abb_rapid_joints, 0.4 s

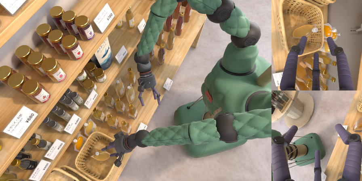R joints 14 44 0 110 45 43 38, 491 -83 793, 0 76 -64, 100 0 0, 91. L joints -3 40 76 14 101 -10 151, 775 76 729, 74 -10 -66, 66 -9 75, 53. Torso joints 130. Camera 612 260 1749, -5 -42 -91, -96 26 -7
T_ROB_R: MoveAbsJ [13.7,43.8,0.4,110.1,45.1,43.0,37.8], vmax, fine, tool0;
T_ROB_R: g_MoveTo 91.4;
T_ROB_L: MoveAbsJ [-2.5,40.1,76.1,13.6,100.9,-9.6,150.5], vmax, fine, tool0;
T_ROB_L: g_MoveTo 53.1;
Set_torso [130.1];

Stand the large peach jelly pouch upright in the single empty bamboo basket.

Stop;
